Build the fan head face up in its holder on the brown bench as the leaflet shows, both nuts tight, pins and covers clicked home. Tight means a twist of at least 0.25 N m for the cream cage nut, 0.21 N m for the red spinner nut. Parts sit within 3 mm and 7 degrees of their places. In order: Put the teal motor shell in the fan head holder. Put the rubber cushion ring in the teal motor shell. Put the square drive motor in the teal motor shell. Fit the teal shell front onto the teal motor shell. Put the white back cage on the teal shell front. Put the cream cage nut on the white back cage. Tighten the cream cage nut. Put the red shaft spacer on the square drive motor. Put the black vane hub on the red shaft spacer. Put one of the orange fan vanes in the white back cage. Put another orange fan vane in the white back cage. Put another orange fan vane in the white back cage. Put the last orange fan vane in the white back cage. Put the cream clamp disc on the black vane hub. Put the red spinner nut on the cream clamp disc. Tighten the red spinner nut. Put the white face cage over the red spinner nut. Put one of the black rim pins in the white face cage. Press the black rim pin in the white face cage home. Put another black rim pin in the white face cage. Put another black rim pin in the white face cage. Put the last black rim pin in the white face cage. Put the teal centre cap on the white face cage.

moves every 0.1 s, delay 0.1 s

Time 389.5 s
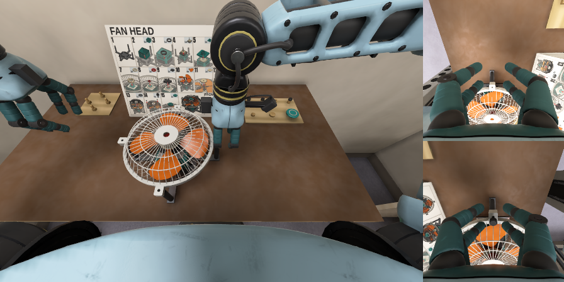C557 R507578302500600500498500400030t519477631i519523631m481523631r481477631e582513288 L412564307500600500504500600037t519526631i519474631m481474631r481526631e373542250 E500557

R501499499500500500500
hold
hold
hold
hold
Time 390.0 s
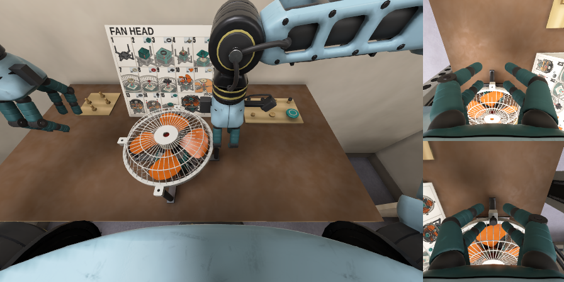C557 R507578302500600500498500400030t519477631i519523631m481523631r481477631e581513288 L412564307500600500504500600037t519526631i519474631m481474631r481526631e372542250 E500557

hold
R502497499t500503499i500496499m500495499r500505499
R502495499t500511497i500483495m500483495r500517495
R502494500t500510500i500490500m500490500r500511500
Rt500507498i500489496m500489496r500512496
Rt500518492i500475487m500475487r500526486
Rt500501500i500498500m500498500r500502500
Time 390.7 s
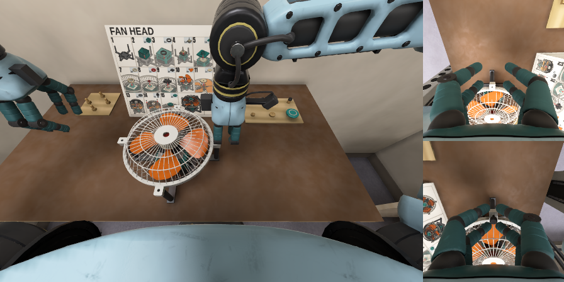C557 R507576302500600500498500400006t519488629i519510628m481510628r481491629e582513288 L411564307500600500504500600037t519526631i519474631m481474631r481526631e372542250 E500557

Rt500509496i500486494m500486493r500515493
Rt500496504i500508505m500506504r500493504
Rt500503500i500495499m500493498r500507498
Rt500498503i500504504m500502503r500498503
R501500499t500502501i500501503m500500502r500500502
R501501499i500501503m500500502r500501502
R501503499t500504500i500498501m500497501r500503501
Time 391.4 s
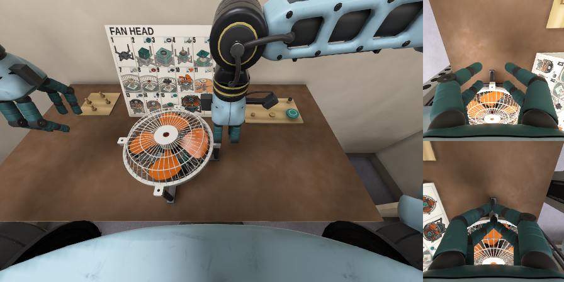C557 R507576303500600500498500400000t519491630i519506629m481508630r481493630e582513288 L411564307500600500504500600037t519526631i519474631m481474631r481526631e372542250 E500557

R501504499i500498500r500502500
R501504498t500511495i500483491m500483491r500517491
R501503498t500522486i500467476m500467476r500533476
R502503499t500522486i500467476m500467476r500534476
R503504499t500517490i500472482m500473482r500527482
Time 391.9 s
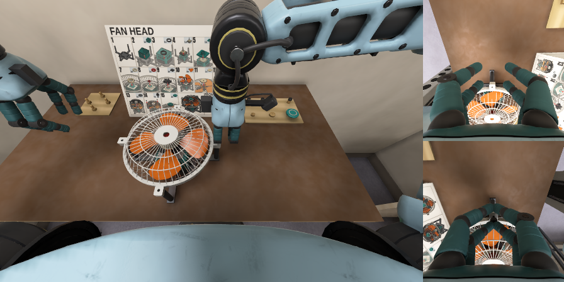C557 R507578302500600500498500400000t519495630i519505630m481505630r481495630e582513288 L412564307500600500504500600037t519526631i519474631m481474631r481526631e372542250 E500557

R503505499t500513493i500478487m500479487r500522487
R502505499t500509496i500483492m500484492r500516492
Rt500507497i500487493m500488494r500513493
Rt500507497i500486493m500487494r500514493
Rt500509496i500484491m500486493r500516492
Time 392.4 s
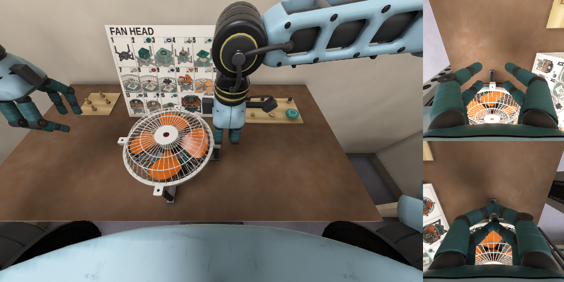C557 R507579303500600500498500400000t519496629i519504631m481504629r481496630e582514288 L411564307500600500504500600037t519526631i519474631m481474631r481526631e372542250 E500557

Ri500482490m500485492r500518490
Rt500511495i500481489m500484491r500519489
Rt500509496i500483491m500486493r500517491
Rt500505498i500489495m500492497r500511495
Rt500504499i500492496m500494498r500509496
hold
Rt500505498i500490495m500493497r500511495
Rt500506497i500488494m500492496r500512494
Rt500507497i500487494m500491496r500513494
Rt500507496i500486493m500489495r500515493
Rt500507497m500490496r500514493
Rt500504498i500491496m500494498r500510496
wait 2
R501499499t500505498i500489495m500493497r500511495
R501496499m500492497r500512495
R501493499t500503498i500493496m500496498r500508496
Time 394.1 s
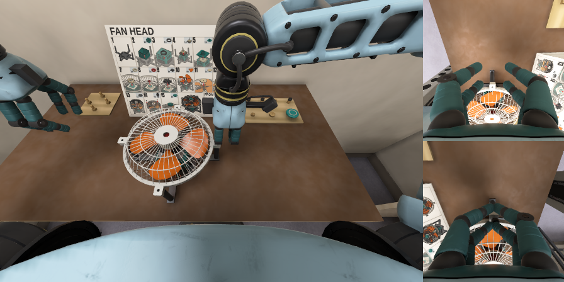C557 R507579303500600500498500400000t519495630i519506631m481504629r481493631e582514288 L411564307500600500504500600037t519526631i519474631m481474631r481526631e372542250 E500557

R501491499t500497500i500501498m500502500r500500498
Rt500483501i500516500m500517501r500484500
Rt500483501i500517500m500517501r500484500
R501499499
Ri500507500r500493500
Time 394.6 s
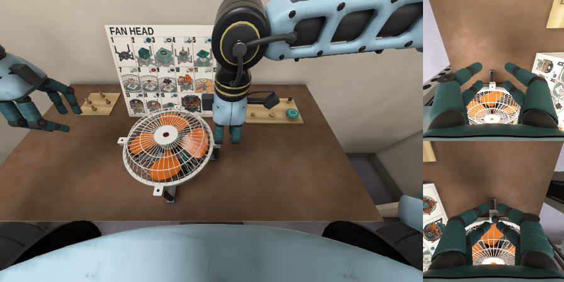C557 R507576302500600500498500400018t519482631i519516631m481516631r481484631e582513288 L411564307500600500504500600037t519526631i519474631m481474631r481526631e372542250 E500557

hold
hold
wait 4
R504501499500500506500t500498500i500502500m500502500r500498500e512503496
R507503499500500512500
R509504499500500516500
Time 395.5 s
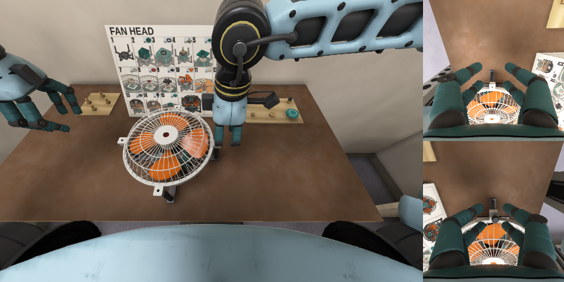C557 R508576302499600500498500400031t519476631i519523631m481523631r481477631e583513287 L412564307500600500504500600037t519526631i519474631m481474631r481526631e372542250 E500557

R510505498500500518500
R509505499501500518500
R508505499501500518500
R508505499501500517500
R508505499500500516500
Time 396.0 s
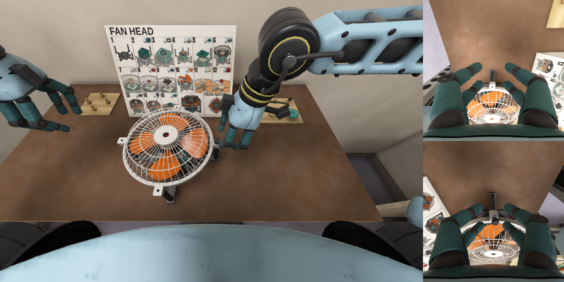C557 R510578302474597501498500400034t519475631i519525631m481525631r481475631e598521282 L411564307500600500504500600037t519526631i519474631m481474631r481526631e372542250 E500557

R506504499500500512500
hold
hold
hold
hold
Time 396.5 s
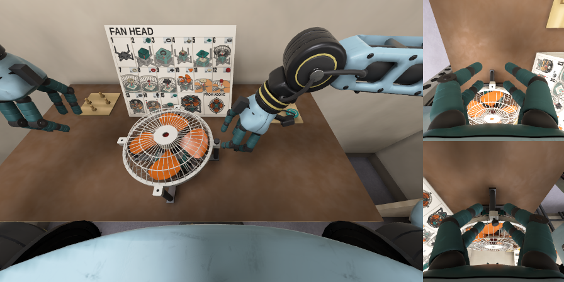C557 R512580302459591501498500400034t519475631i519525631m481525631r481475631e607528278 L411564307500600500504500600037t519526631i519474631m481474631r481526631e372542250 E500557

hold
hold
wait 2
R498498499500500494500t500505500i500495500m500495500r500505500
R496496499500500488500
R494495498500500484500t500505500i500495500m500495500r500505500
